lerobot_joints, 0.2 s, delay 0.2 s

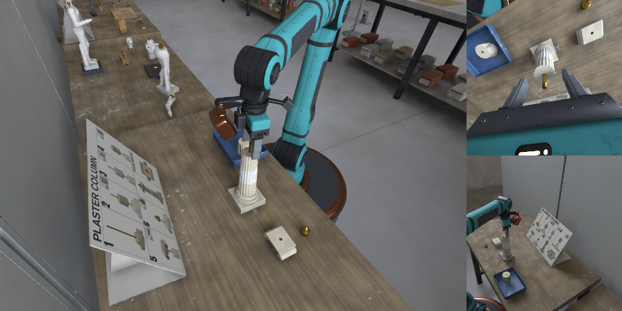R joints -13 -17 112 0 85 42, 471 93 234, 0 0 -100, 48 88 0, 68. Camera 913 439 717, -54 -50 -68, -69 72 2
{"j1.pos": -12.8, "j2.pos": -17.0, "j3.pos": 112.0, "j4.pos": -0.1, "j5.pos": 85.0, "j6.pos": 41.7, "grip.pos": 62}

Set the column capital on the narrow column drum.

{"j1.pos": -13.5, "j2.pos": -16.5, "j3.pos": 107.4, "j4.pos": -0.1, "j5.pos": 89.1, "j6.pos": 40.3, "grip.pos": 62}
